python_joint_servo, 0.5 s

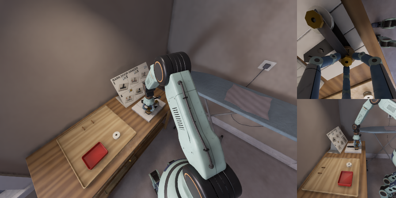R joints 4 43 96 1 34 -147, 506 -39 80, -1 0 -100, -79 62 1, 34, tips 0 -25 146, 22 13 147, -22 12 146. Torso joints 282. Base. Camera 43 177 790, 60 -27 -75, -42 -91 0
arm.servo_j([0.075, 0.747, 1.683, 0.022, 0.593, -2.571])
arm.gripper.move(0.034)
arm.move_thumb(0.000, -0.025, 0.146)
arm.move_index(0.022, 0.013, 0.147)
arm.move_middle(-0.022, 0.012, 0.146)
torso.move(0.282)
base.move(0.000, 0.000, 0.000)

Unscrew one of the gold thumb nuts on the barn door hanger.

arm.servo_j([0.075, 0.747, 1.683, 0.022, 0.593, -1.970])
arm.gripper.move(0.035)
arm.move_index(0.021, 0.013, 0.147)
arm.move_middle(-0.021, 0.012, 0.146)
